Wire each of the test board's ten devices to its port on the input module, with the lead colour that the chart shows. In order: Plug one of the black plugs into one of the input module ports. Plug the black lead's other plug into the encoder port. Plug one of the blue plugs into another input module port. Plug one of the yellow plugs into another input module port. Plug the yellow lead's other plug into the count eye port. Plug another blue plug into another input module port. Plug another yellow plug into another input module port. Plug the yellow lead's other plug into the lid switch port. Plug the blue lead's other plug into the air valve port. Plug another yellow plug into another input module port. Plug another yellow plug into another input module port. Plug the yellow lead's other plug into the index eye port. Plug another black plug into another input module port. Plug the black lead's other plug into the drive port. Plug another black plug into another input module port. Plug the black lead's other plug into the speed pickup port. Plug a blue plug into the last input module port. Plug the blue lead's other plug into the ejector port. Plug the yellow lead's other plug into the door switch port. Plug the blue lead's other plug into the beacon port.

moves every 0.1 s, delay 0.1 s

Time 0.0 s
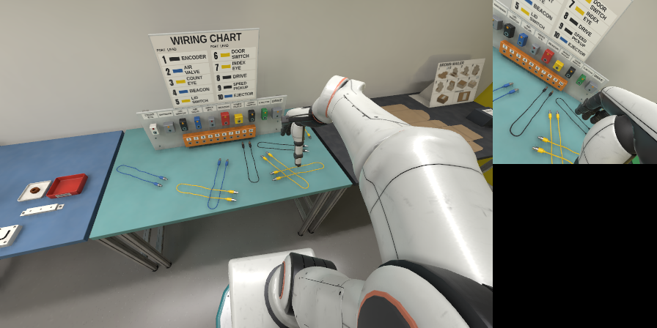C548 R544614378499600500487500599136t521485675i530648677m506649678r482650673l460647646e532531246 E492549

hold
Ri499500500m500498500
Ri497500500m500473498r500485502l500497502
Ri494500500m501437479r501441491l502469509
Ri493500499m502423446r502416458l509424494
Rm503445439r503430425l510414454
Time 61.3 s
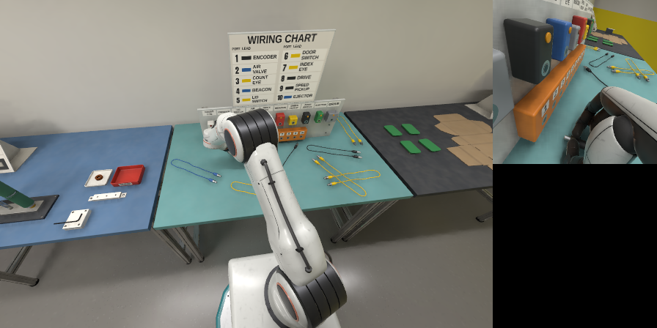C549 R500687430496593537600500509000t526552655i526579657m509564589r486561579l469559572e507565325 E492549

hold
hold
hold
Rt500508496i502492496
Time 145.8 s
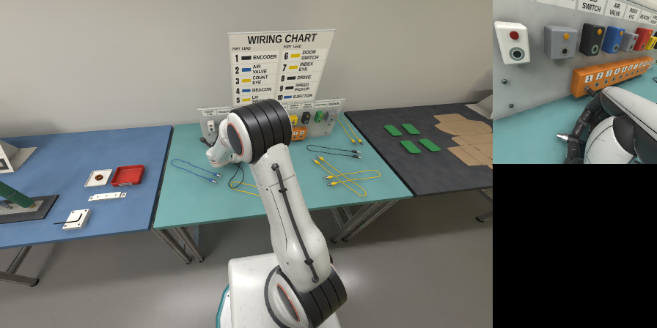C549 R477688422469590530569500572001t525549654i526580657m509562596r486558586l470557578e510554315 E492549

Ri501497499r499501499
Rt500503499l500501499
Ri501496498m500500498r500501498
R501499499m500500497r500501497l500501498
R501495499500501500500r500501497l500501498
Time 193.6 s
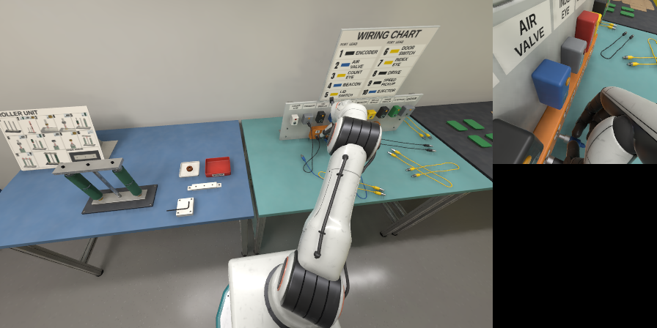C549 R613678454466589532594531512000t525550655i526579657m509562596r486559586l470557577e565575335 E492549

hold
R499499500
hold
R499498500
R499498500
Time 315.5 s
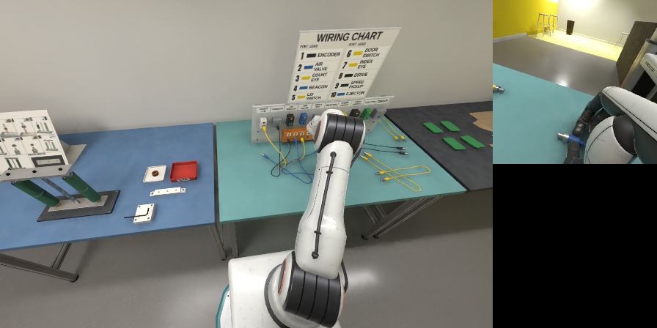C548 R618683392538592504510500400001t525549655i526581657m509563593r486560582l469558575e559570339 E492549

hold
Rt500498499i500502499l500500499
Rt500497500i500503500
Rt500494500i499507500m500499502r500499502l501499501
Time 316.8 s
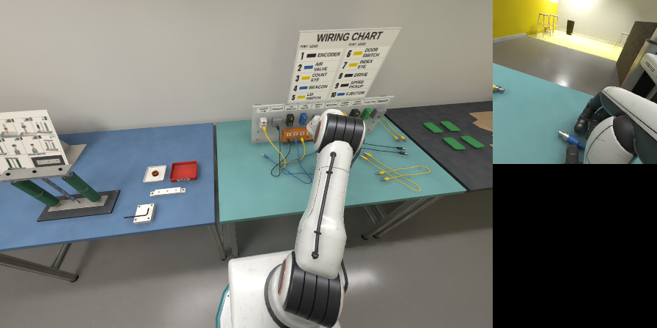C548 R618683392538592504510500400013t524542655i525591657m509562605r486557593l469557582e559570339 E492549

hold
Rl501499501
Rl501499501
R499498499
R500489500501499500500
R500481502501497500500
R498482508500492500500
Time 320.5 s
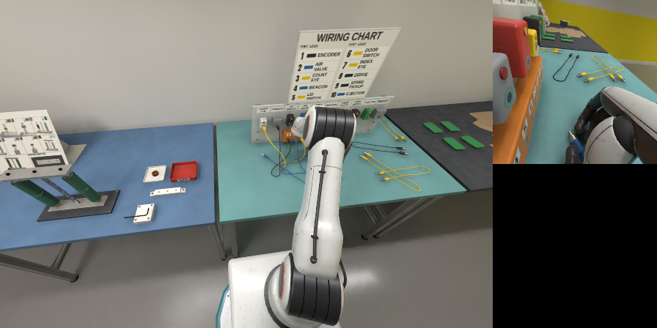C548 R608681440512590541595501469013t525542655i525591657m509562605r486557594l470555585e550563337 E492549

R501501494
R501502495
R502501494
R502500494
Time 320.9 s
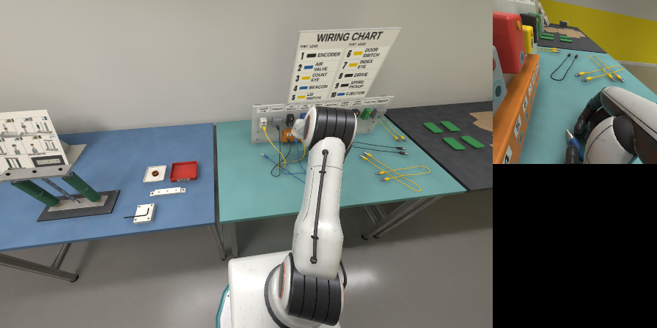C548 R608682438513591540595500469013t525542655i525591657m509562605r486557594l470555585e550563337 E492549

R502499494
R502499494
R502499493499500501500
R502498493
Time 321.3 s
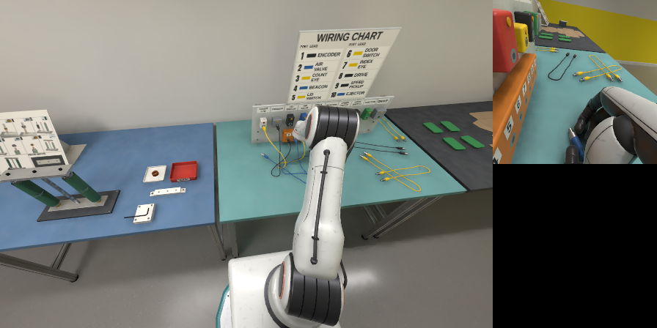C548 R609683435513591540595500469013t525542655i525591657m509562605r486557594l470555585e551561336 E492549

R502498494
R502499494500501500500
R502499493
R501499493499501500500
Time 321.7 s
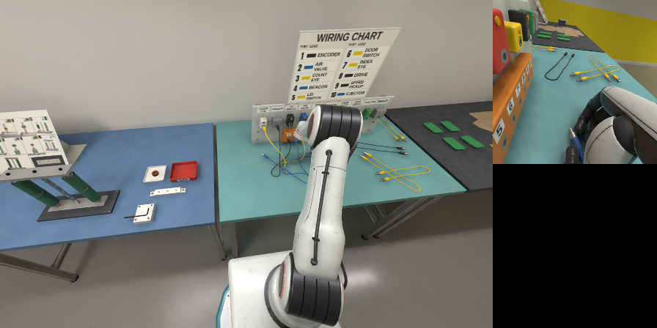C548 R610682433512591540595501468013t525542655i525591657m509562605r486557594l470555585e551560335 E492549

R501498494499502500500
R501498495
R501498494500502500500
R501499494499503500500
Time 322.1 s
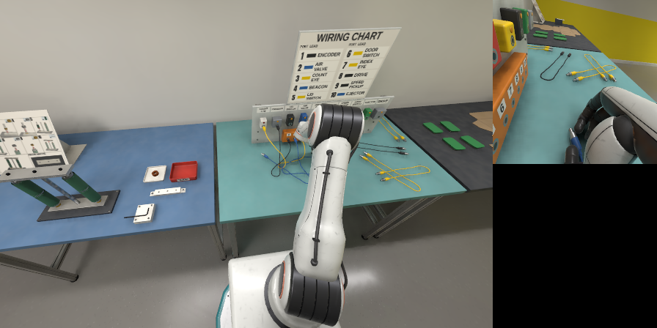C548 R611682430513591538594501466013t525542655i525591657m509562605r486557594l470555585e551559334 E492549

R500499494499504500500
R500500494499505500500
R500500493500507500500
R499500494500510500500
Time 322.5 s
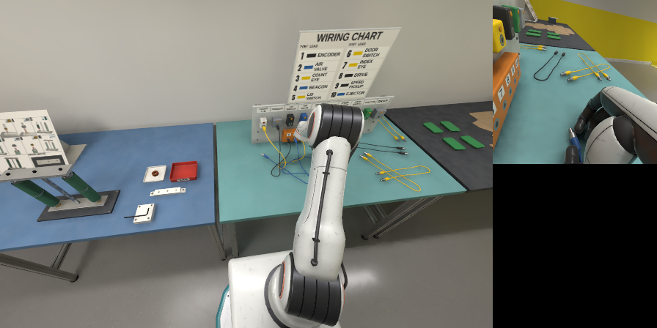C548 R611682428515592537592500461013t525542655i525591657m509562605r486557594l470555585e551560335 E492549

R498499496499513500500
R498500496499515501500
R498500496500515501500
R498500496500515500500
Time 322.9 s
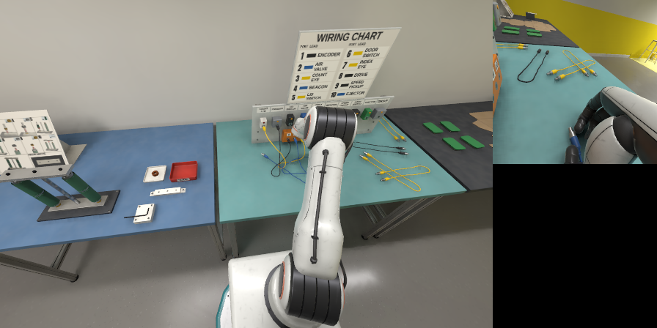C548 R611682426521592533583501444013t525542655i525591657m509562605r486557594l470555585e550563338 E492549

R498499496499516500500
R498500496499516500500
R499500497500515500500
R499500497500512501500
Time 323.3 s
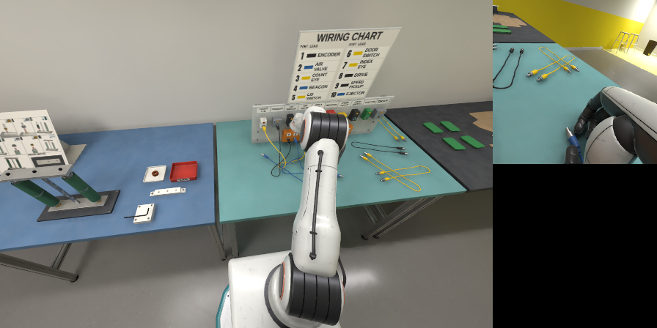C548 R610682424529592525565500424013t525542655i525591657m509562605r486557594l470555585e550572343 E492549

R499499498500509501500
R499499498500505500500
hold
hold
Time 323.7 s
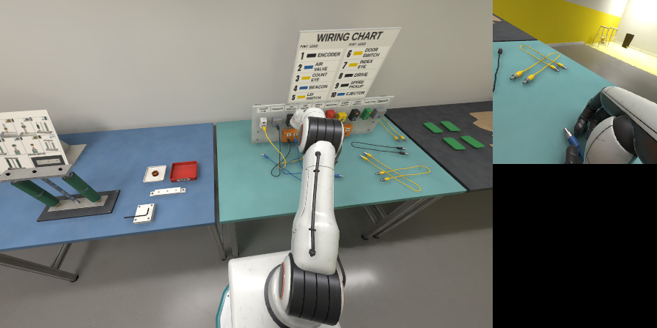C548 R610682423531592522556501417013t525542655i525591657m509562605r486557594l470555585e550575345 E492549

R500499499500500500500
hold
R500499499501502501500
R500499499502505501500
R499498499504509502500
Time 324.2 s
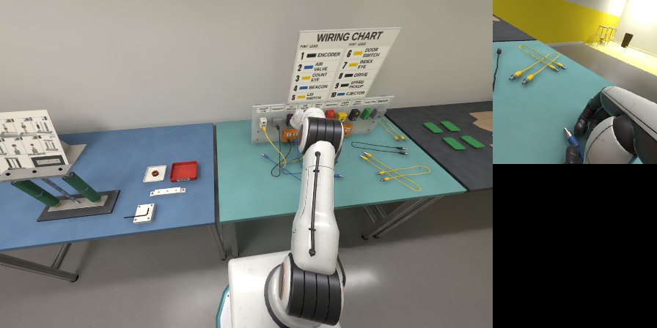C548 R610682423531592522554502416013t525542655i525591657m509562605r486557594l470555585e551576345 E492549

R498497499506512503500
R499497498507513503500
R499497498506513503500
R498498499505513503500
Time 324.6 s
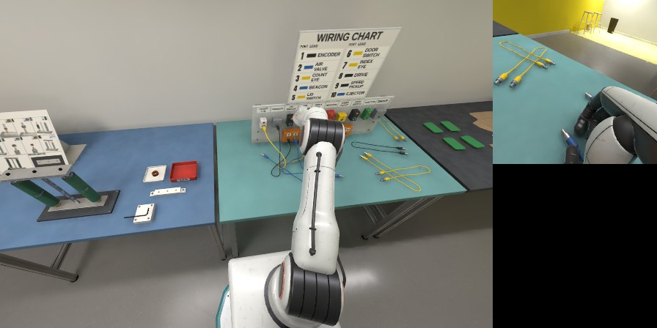C548 R609682423532592524538511408013t525542655i525591657m509562605r486557594l470555585e553577345 E492549

R498499500504514502500
R499499500503515501500
R500499500502514501500
R500499500502514500500
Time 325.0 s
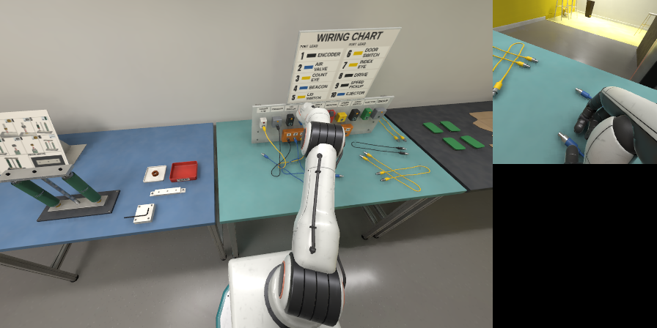C548 R609681423535591522519517403013t525542655i525591657m509562605r486557594l470555585e554581347 E492549

R500499500503514500500
R500499500503512500500
R500499499502509501500
R499499499501505501500
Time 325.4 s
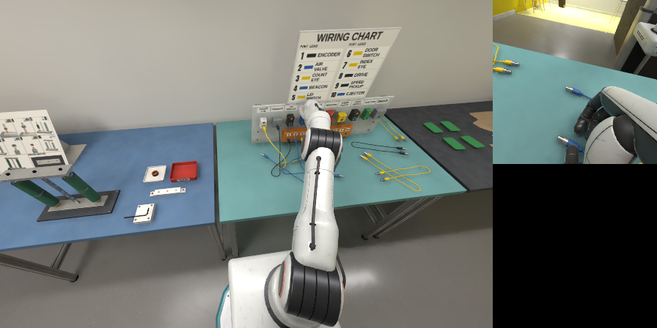C548 R609681423539590518498520402013t525542655i525591657m509562605r486557594l470555585e556588349 E492549

hold
hold
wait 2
R499500499
hold
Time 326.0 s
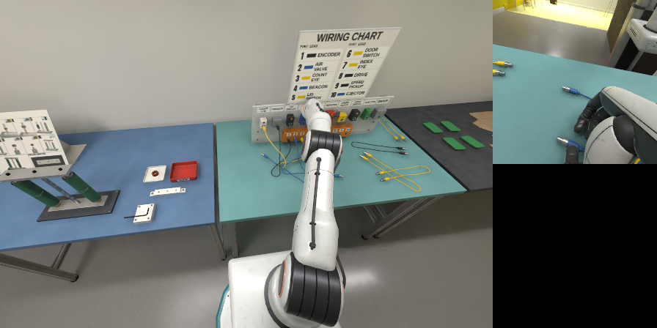C548 R609681423539591517494521402013t525542655i525591657m509562605r486557594l470555585e557589349 E492549

R499501498500499499500
R499501498
R499501499
R500502499
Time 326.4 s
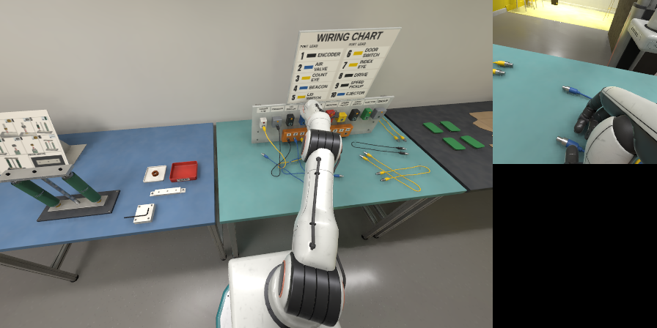C548 R609682423539590517495521402013t525542655i525591657m509562605r486557594l470555585e556589349 E492549

R500502499
R500499499
hold
hold
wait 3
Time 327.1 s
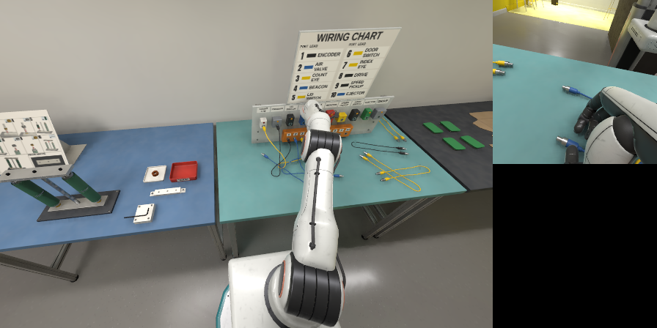C548 R609682423539590517495521402013t525542655i525590657m509562605r486557594l470555585e556589349 E492549

R499499500t500505500i500496500
Ri501495500
R500499499i501495500
Rt500503500i501495500
Ri500495500
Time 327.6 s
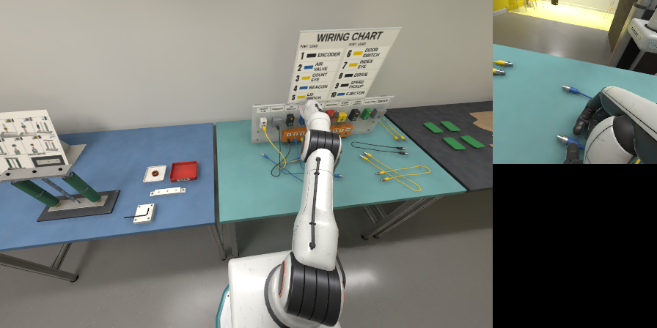C548 R609682423539590517495521402005t525547655i526585657m509562605r486557594l470555585e556589349 E492549

Rt500503500i500495500
Rt500504500i500495500
Rt500504500i501495500
Rt500504500i501495500
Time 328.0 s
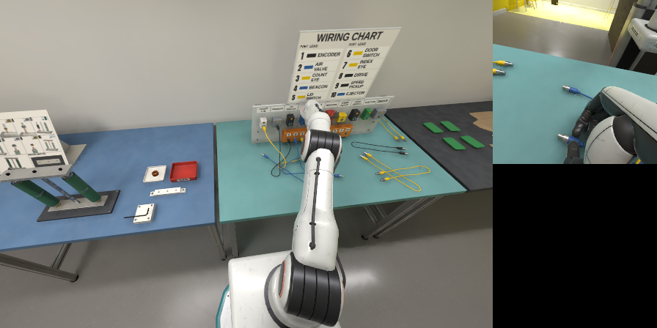C548 R609682423539590517495521402000t525550656i526580658m509562605r486557594l470555585e556589349 E492549

Rt500502498i500497498r500500499
R499500499t501505496i501494496m500500496r500500496l500501497
R499501499t501509494i501491494l501501496
Rm500500495r500500496
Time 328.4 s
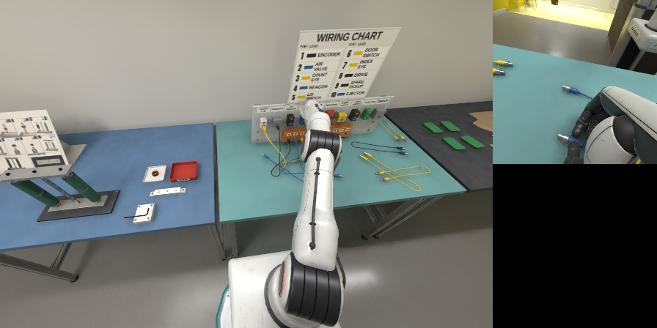C548 R609682423539590517495521402000t525550655i526579657m509562602r486557591l470556582e556589349 E492549

R500500499t501510496i502491495m500500495r500500496l501501496
R500500499r500500496
R500501499m500500496r500501496l500501497
Rm500500496r500501496l500501497
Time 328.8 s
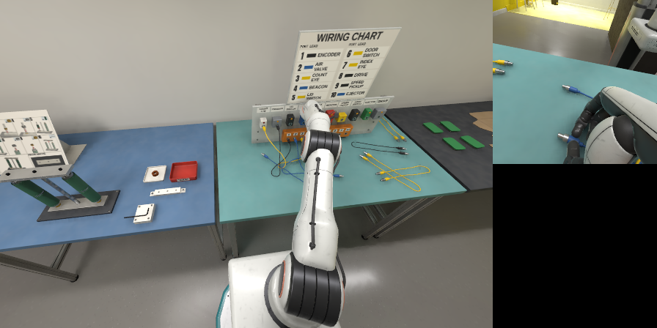C548 R609683423539590517495521402000t525551655i527579657m509562597r486557587l470557578e556589349 E492549

hold
Rm500500496r500501496l500501497
Rm500500496l500501497
hold
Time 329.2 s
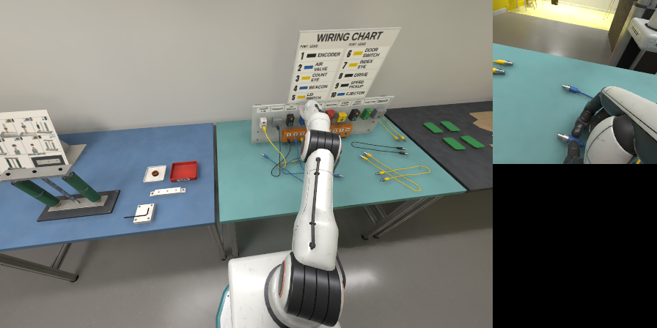C548 R609683423539590517495521402000t525551655i527578657m509562592r486558582l469559575e556590349 E492549

Rm500502498r499502498l500501498
hold
hold
Rm500500499r500502499
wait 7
R499496499
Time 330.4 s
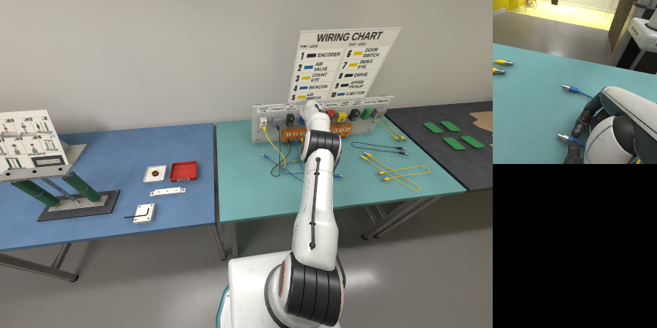C548 R609683423539590517495521402000t525551655i527578657m509564589r486561579l469560572e556590349 E492549

R499493498
R499490498500498500500
R499490498501494500500
R499492498501489500500
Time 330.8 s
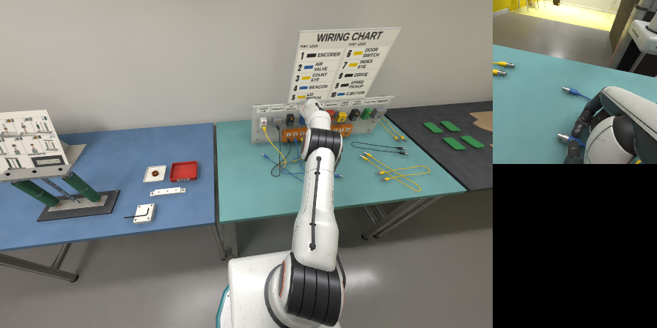C548 R608680423538590519499521402000t525551655i527578657m509564589r486561579l469560572e556585348 E492549

R498494496501485500500
R498495496501484501500
R498494496501484501500
R499494497501483501500
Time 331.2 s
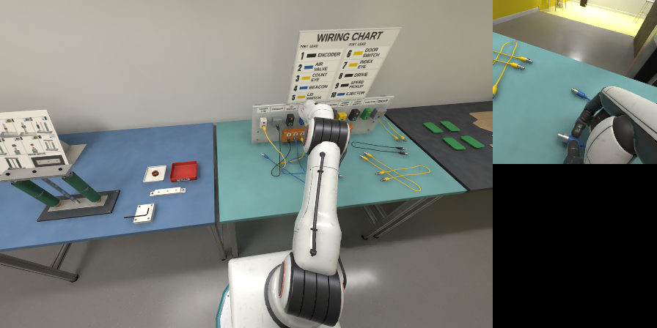C548 R608678423533590528519523405000t525551655i527578657m509564589r486561579l469560572e554575344 E492549

R499495497501483501500
R499495497501483501500
R499494497502484500500
R498495498502484500500
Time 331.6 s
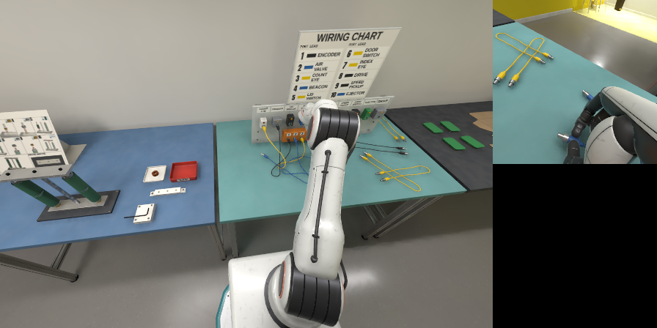C548 R607676422523590538543525414000t525551655i527578657m509564589r486561579l469560572e552564337 E492549

R497496500501483501500
R496497503500483501500
R495496506500483501500
R495497507500484501500
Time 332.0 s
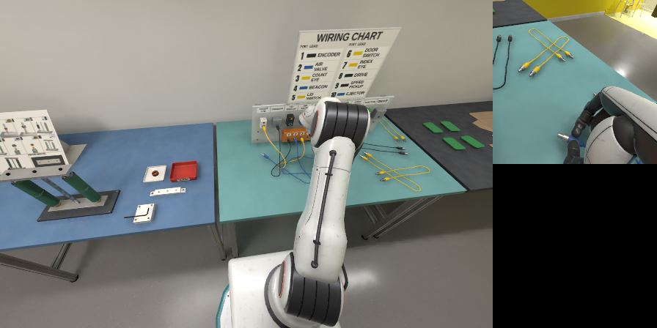C548 R604675425510589544566527430000t525551655i527578657m509564589r486561579l469560572e551556331 E492549

R496497506501483501500
R496497506501483501500
R495497506501483500500
R495497508501483500500
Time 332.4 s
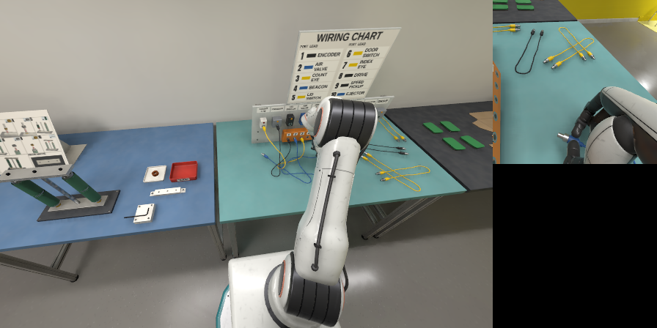C548 R602674428497589545582528450000t525551655i527578657m509564589r486561579l469560572e551553328 E492549

R495498508501483501500
R496498508501483501500
R496498507501484501500
R496498507501484501500
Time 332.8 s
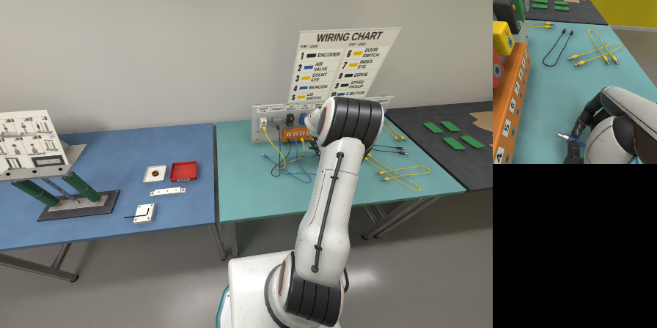C548 R599674432484589543592529473000t525551655i527578657m509564589r486561579l469560572e553551326 E492549

R496498508501483501500
R495498508501483501500
R495498508501483501500
R495499513501485501500
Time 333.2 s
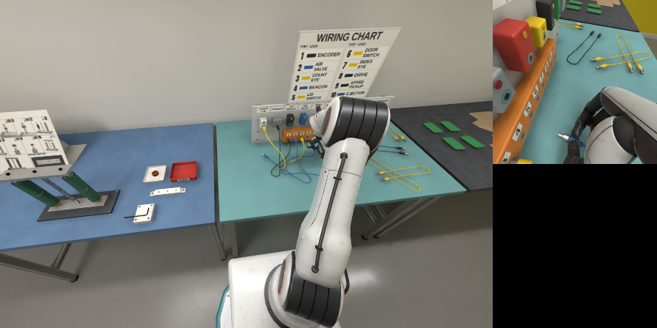C548 R597674435474588539595530495000t525551655i527578657m509564589r486561579l469560572e554551325 E492549

R495499518501488501500
R496499518
R497499515500498500500
R498498511
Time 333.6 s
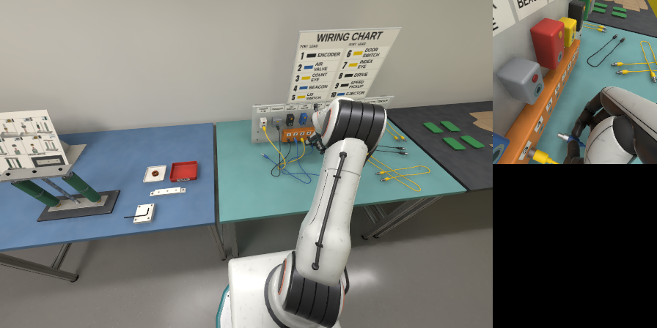C548 R595674443468588534595531509000t525551655i527578657m509564589r486561579l469560572e556555329 E492549

R498499508
R499499506
R499499504
R499499503501500500500
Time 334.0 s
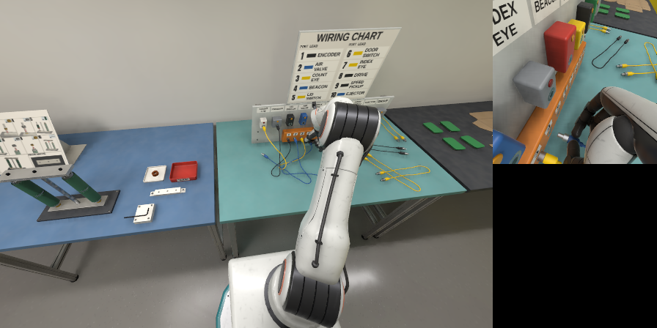C548 R594674446468588534595531509000t525551655i527578657m509564589r486561579l469560572e556557331 E492549

R499498502
hold
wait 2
R500499500
R500498501500499500500
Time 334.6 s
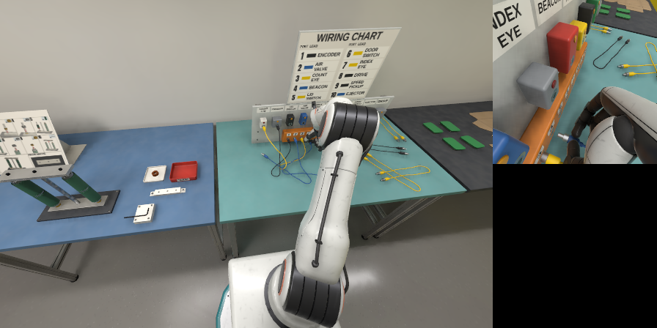C548 R594674447468588535595531509000t525551655i527578657m509564589r486561579l469560572e556557331 E492549

R500497501499498500500
R500497501499498500500
R500497502500498500500
R499498503500499500500
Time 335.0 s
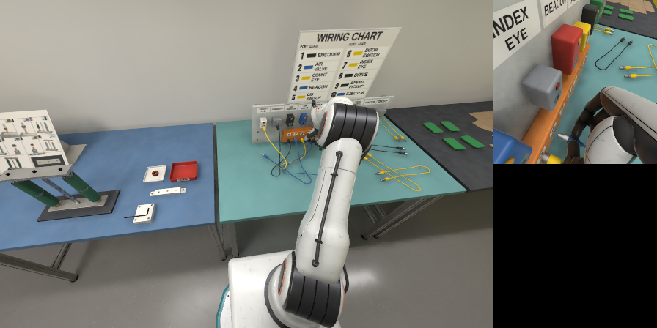C548 R594673448467588533594531511000t525551655i527578657m509564589r486561579l469560572e556558332 E492549

R499498502
R499499501
R500499501
hold
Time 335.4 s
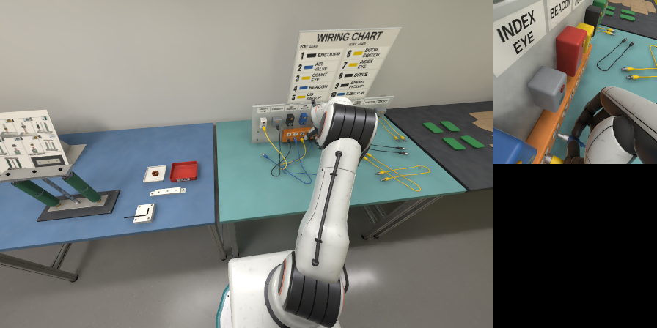C548 R594673449467588533594531511000t525551655i527578657m509564589r486561579l469560572e556559332 E492549

R500498500
R499498500
R499499500
R499500500
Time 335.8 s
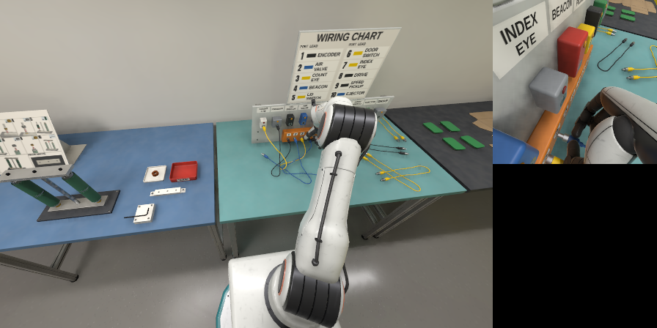C548 R594673450467588533594531511000t525551655i527578657m509564589r486561579l469560572e556559332 E492549

R500499501
hold
hold
R500499500t502509496
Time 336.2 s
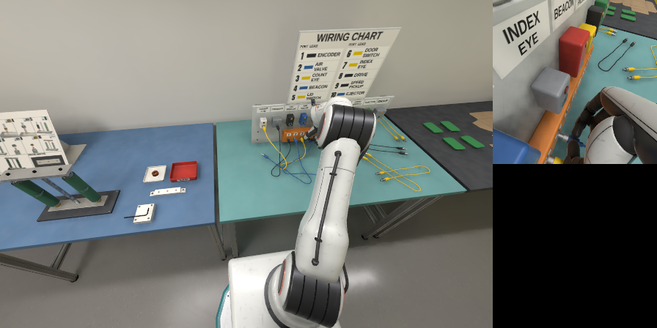C548 R594673450467588533594531511000t525551655i527578657m509564589r486561579l469560572e556560333 E492549

R500499501
hold
R500499499
hold
hold
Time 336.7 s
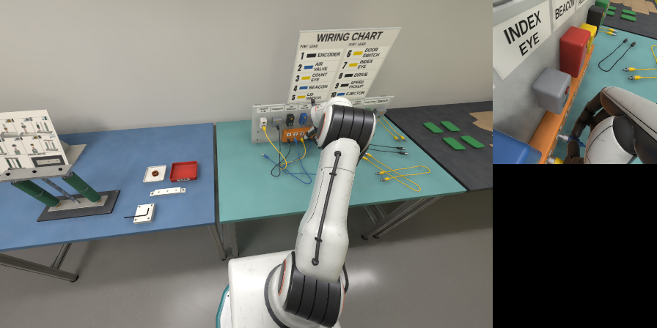C548 R594673451467588533594531511000t525551655i527578657m509564589r486561579l469560572e556560333 E492549

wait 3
R500498499
Rt503513494i502488494
R499498500t503514493i502487493
hold
R499498502
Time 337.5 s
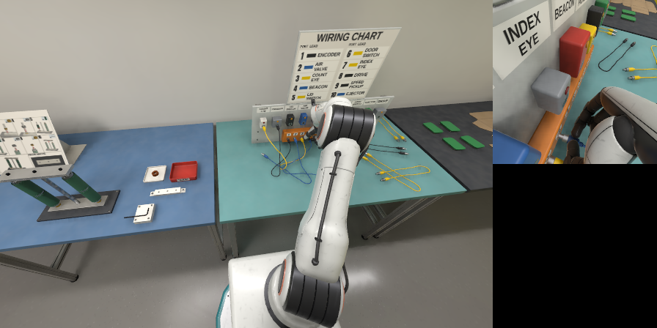C548 R594673451467588533594531511000t525551655i527578657m509564589r486561579l469560572e556560333 E492549

hold
R499498502
hold
R499499501
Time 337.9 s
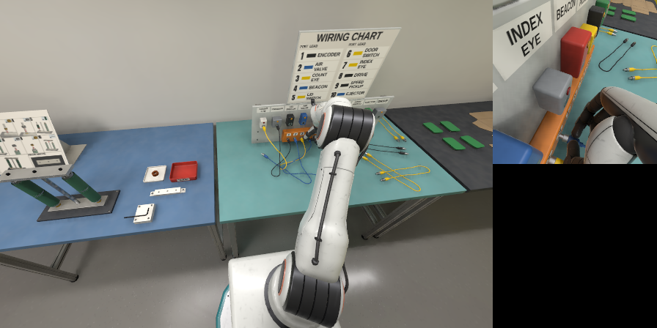C548 R594673451467588533594531511000t525551655i527578657m509564589r486561579l469560572e556560334 E492549

R499499501
R499498502
R499498502
hold
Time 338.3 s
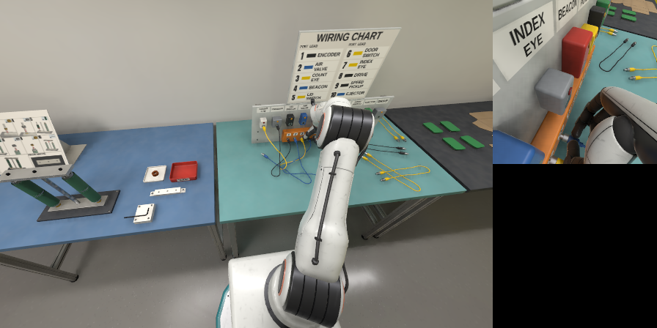C548 R594673452467588533594531511000t525551655i527578657m509564589r486561579l469560572e556561334 E492549

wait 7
Rt502508496i501493496
R499498500t500501500i500499500
Rt500499500i500501500
Rt500498500i500502500
R498500499500501500500t500497500i500502500
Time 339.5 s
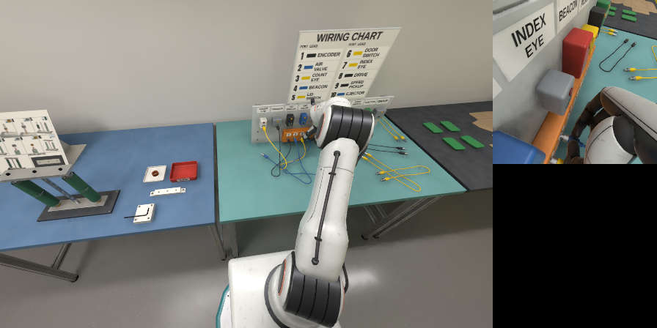C548 R594673452467588533594531511000t525550655i526579657m509564589r486561579l469560572e556560334 E492549

R496501498500503500500t500497500i500503500
R496502498501503500500t500495500i499508500m500499505r500499502l500499502
R497502498501503500500t500498500i499508499m500498510r500497509l501496505
Ri499506499m500497511r500498506l501497508
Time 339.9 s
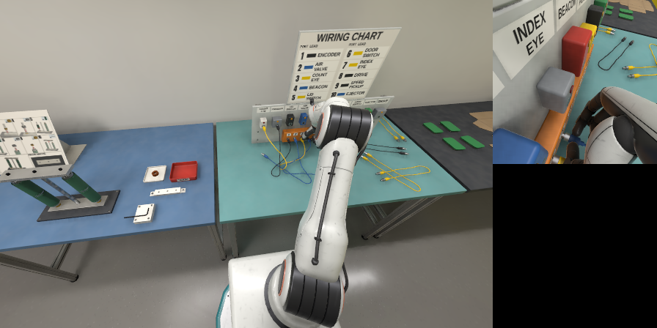C548 R593674452468588535595531508007t525546655i526586657m509563592r486560581l468559573e555560334 E492549

Ri500501500m500500509r500496506l501499504
Ri500498500m500501507r500497505l501500502
Rl500500502
Rr500500503
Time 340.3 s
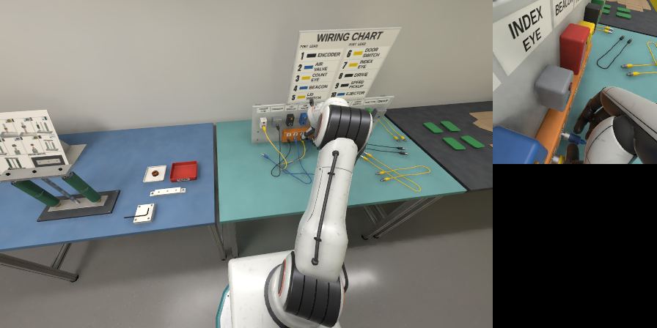C548 R593674452468588535595531507008t525546655i525588656m509562604r486556590l469557579e555560334 E492549

Rt500503500i500498500r500502504l501499505
Rt500505499i500495500l501499504
Rr500501502
Rt500503500i501495500
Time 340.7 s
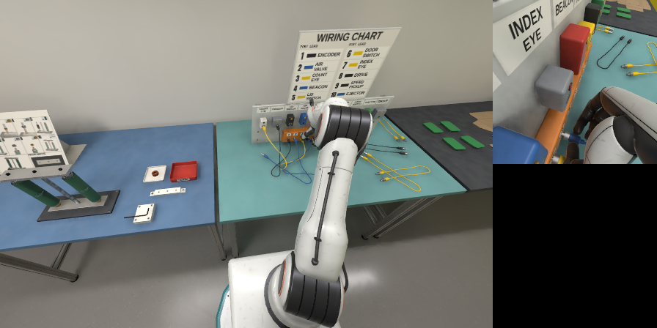C548 R593674452468588535595531507003t525549654i525584657m509562605r486557594l470555584e555560334 E492549

Rt500502500i500501500
Rt500498500i500499499
Rt500504497i501493496m500500498r500500498l500500498
Rt501511494i502486493m500499495r500500496l501500496
Rt502516492i503483491r500500496l501501496
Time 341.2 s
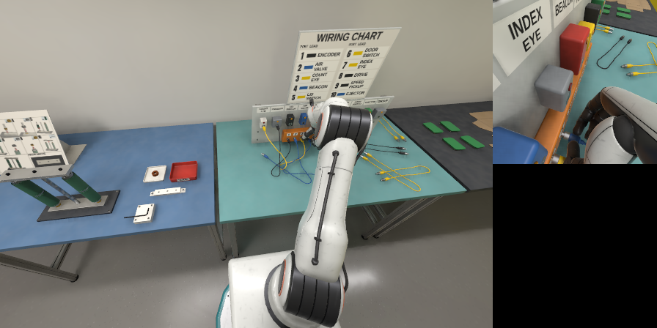C548 R593674452468588535595531507000t525551654i526582656m509562604r486557593l470555583e555560334 E492549

Ri503485492m500500495r500500496l501501496
Rt502516493i503485492m500500496r500500496l501501496
Rm500500496r500500496
Rm500500496r500501496l500501497
